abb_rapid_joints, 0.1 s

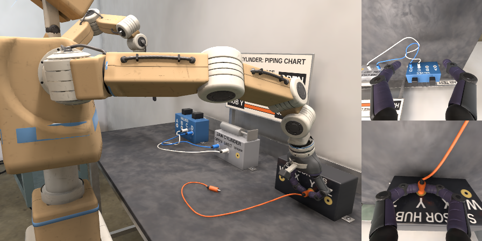R joints 96 34 -123 46 -49 17 22, 589 -441 43, 33 1 -94, -3 100 0, 8, tips 0 -13 130, 0 12 130. L joints 137 35 -118 113 -72 22 75, 410 261 230, 21 0 -98, 0 100 0, 92, tips 0 54 146, 0 -54 147. Torso joints 481. Base. Camera -38 -859 426, 46 85 -25, 88 -48 1
T_ROB_R: MoveAbsJ [96.3,33.7,-123.3,46.5,-49.5,17.4,21.5], vmax, fine, tool0;
T_ROB_R: g_MoveTo 8.3;
T_ROB_R: Set_thumb [0.0,-13.0,129.6];
T_ROB_R: Set_index [0.0,12.0,130.2];
T_ROB_L: MoveAbsJ [137.1,34.6,-118.3,113.0,-71.8,21.6,75.2], vmax, fine, tool0;
T_ROB_L: g_MoveTo 92.0;
T_ROB_L: Set_thumb [0.0,54.5,146.0];
T_ROB_L: Set_index [0.0,-54.1,146.6];
Set_torso [480.9];
Set_base [0.0,0.0,0.0];

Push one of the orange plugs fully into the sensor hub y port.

T_ROB_R: MoveAbsJ [96.4,33.8,-123.2,46.8,-49.6,17.3,21.6], vmax, fine, tool0;
T_ROB_R: g_MoveTo 0.0;
T_ROB_R: Set_thumb [0.0,1.9,119.7];
T_ROB_R: Set_index [0.0,-10.2,115.2];
T_ROB_L: MoveAbsJ [137.1,34.7,-118.3,113.2,-71.8,21.6,75.3], vmax, fine, tool0;
T_ROB_L: g_MoveTo 92.4;
T_ROB_L: Set_thumb [0.0,55.1,146.2];
T_ROB_L: Set_index [0.0,-54.4,146.6];
